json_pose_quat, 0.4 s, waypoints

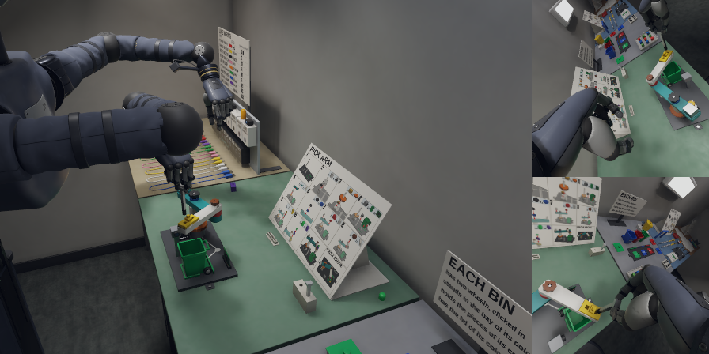R 387 45 287, 1 0 -100, 71 -70 0, 4, tips 15 33 124, 16 60 125, 7 45 63, -10 42 56, -22 42 51. L 497 340 342, 0 0 -100, -36 93 0, 23, tips 15 -21 124, 15 -74 126, 6 -43 74, -10 -41 66, -21 -39 59. Base. Camera 426 -872 788, 17 87 -47, 98 -18 1
{"right": {"position": [0.387, 0.045, 0.287], "rotation": [0.002, 0.922, 0.386, 0.002], "gripper": 0.004, "thumb": [0.015, 0.033, 0.124], "index": [0.016, 0.060, 0.125], "middle": [0.007, 0.045, 0.063], "ring": [-0.010, 0.042, 0.056], "little": [-0.022, 0.042, 0.051]}, "left": {"position": [0.497, 0.340, 0.342], "rotation": [0.002, 0.183, -0.983, 0.000], "gripper": 0.023, "thumb": [0.015, -0.021, 0.124], "index": [0.015, -0.074, 0.126], "middle": [0.006, -0.043, 0.074], "ring": [-0.010, -0.041, 0.066], "little": [-0.021, -0.039, 0.059]}, "base": [0.000, 0.000, 0.000]}

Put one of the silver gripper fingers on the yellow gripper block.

{"right": {"position": [0.386, 0.042, 0.270], "rotation": [0.002, 0.927, 0.374, 0.002], "gripper": 0.000, "thumb": [0.016, 0.043, 0.121], "index": [0.017, 0.051, 0.122], "middle": [0.007, 0.045, 0.062], "ring": [-0.011, 0.042, 0.057], "little": [-0.021, 0.042, 0.051]}, "left": {"rotation": [0.004, 0.190, -0.982, 0.002], "gripper": 0.024, "thumb": [0.015, -0.021, 0.125], "little": [-0.022, -0.039, 0.059]}, "base": [0.000, 0.000, 0.001]}
